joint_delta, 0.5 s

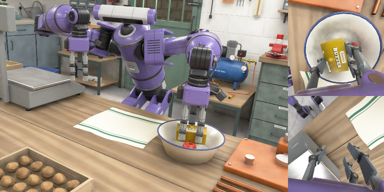R joints 134 48 -68 97 -77 101 -51, 565 50 948, 0 0 -100, 75 66 0, 65. L joints -43 127 65 46 117 -86 -86, 614 613 868, 0 0 -100, 93 36 0, 61. Torso joints 244. Camera 1435 914 1264, -81 -49 -31, -53 84 7

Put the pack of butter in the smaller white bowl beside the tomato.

L467501491517520544503490
